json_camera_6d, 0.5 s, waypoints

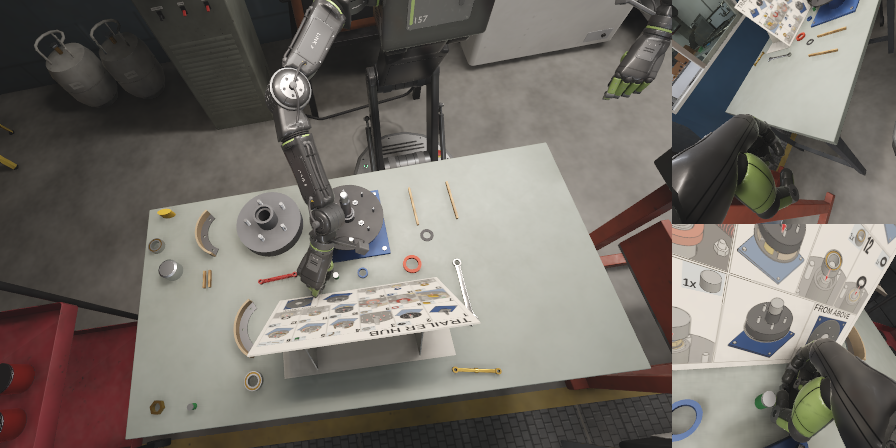R -31 160 938, 14 41 90, -49 82 -30, 3, tips 18 33 106, 19 58 108, 6 44 74, -10 40 66, -21 39 60. L 694 -335 877, 12 39 91, 54 -80 28, 8, tips 18 -31 106, 18 -63 108, 7 -43 74, -10 -40 66, -22 -39 60. Base. Camera 1761, -11 -40 -91
{"right": {"position": [-0.031, 0.160, 0.938], "rotation": [0.859, 0.400, -0.320, -0.492, 0.818, -0.299], "gripper": 0.003, "thumb": [0.018, 0.033, 0.106], "index": [0.019, 0.058, 0.108], "middle": [0.006, 0.044, 0.074], "ring": [-0.010, 0.040, 0.066], "little": [-0.021, 0.039, 0.060]}, "left": {"position": [0.694, -0.335, 0.877], "rotation": [-0.836, -0.455, 0.307, 0.536, -0.798, 0.276], "gripper": 0.008, "thumb": [0.018, -0.031, 0.106], "index": [0.018, -0.063, 0.108], "middle": [0.007, -0.043, 0.074], "ring": [-0.010, -0.040, 0.066], "little": [-0.022, -0.039, 0.060]}, "base": [0.000, 0.000, 0.000]}

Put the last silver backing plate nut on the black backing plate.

{"right": {"position": [-0.033, 0.157, 0.932], "rotation": [0.859, 0.402, -0.318, -0.492, 0.819, -0.296], "gripper": 0.000, "thumb": [0.019, 0.039, 0.103], "index": [0.020, 0.053, 0.105], "middle": [0.006, 0.044, 0.068], "ring": [-0.010, 0.040, 0.061], "little": [-0.020, 0.039, 0.056]}, "left": {"position": [0.694, -0.335, 0.877], "rotation": [-0.836, -0.455, 0.306, 0.536, -0.798, 0.276], "gripper": 0.007, "thumb": [0.018, -0.031, 0.106], "index": [0.018, -0.063, 0.107], "middle": [0.007, -0.043, 0.074], "ring": [-0.010, -0.040, 0.066], "little": [-0.021, -0.039, 0.059]}, "base": [0.000, 0.000, 0.000]}
